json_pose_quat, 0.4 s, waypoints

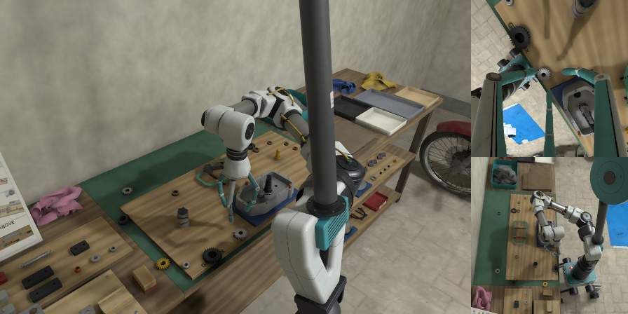R 345 -47 108, -1 1 -100, 39 -92 -1, 62, tips 0 -38 200, 32 19 199, -32 18 199. Base. Camera -138 632 872, 48 -67 -56, -80 -60 3
{"arm": {"position": [0.345, -0.047, 0.108], "rotation": [0.007, -0.980, -0.198, 0.002], "gripper": 0.062, "thumb": [0.000, -0.038, 0.200], "index": [0.032, 0.019, 0.199], "middle": [-0.032, 0.018, 0.199]}, "base": [0.000, 0.000, 0.000]}

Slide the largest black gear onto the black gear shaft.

{"arm": {"position": [0.335, 0.042, 0.081], "rotation": [0.000, -0.922, -0.387, -0.004], "gripper": 0.067, "thumb": [0.000, -0.040, 0.200], "index": [0.035, 0.020, 0.199], "middle": [-0.035, 0.020, 0.199]}}
